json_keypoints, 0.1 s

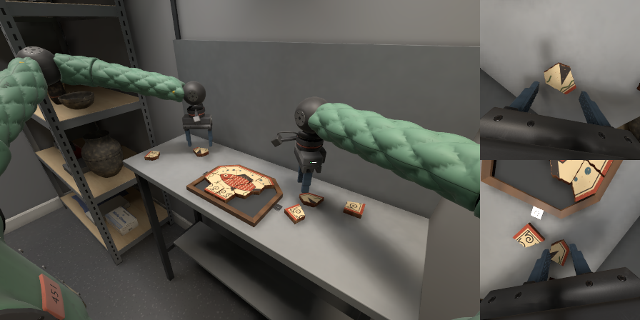R 718 -176 883, 0 0 -100, 79 61 0, 38. L 754 303 860, 0 0 -100, -58 81 0, 78. Base. Camera 187 -370 1286, 67 54 -51, 62 -79 -2
{"right": {"points": [717.4, -175.6, 1003.1, 695.0, -193.7, 883.0, 740.8, -158.1, 883.1]}, "left": {"points": [754.3, 302.8, 980.1, 725.4, 342.3, 860.1, 782.7, 262.8, 860.2]}, "base": [0.0, 0.0, 0.000]}

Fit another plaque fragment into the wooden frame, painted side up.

{"right": {"points": [728.6, -195.2, 994.5, 702.3, -229.6, 874.5, 755.6, -161.4, 874.5]}, "left": {"points": [754.3, 302.7, 980.1, 725.5, 342.3, 860.1, 782.8, 262.7, 860.1]}}
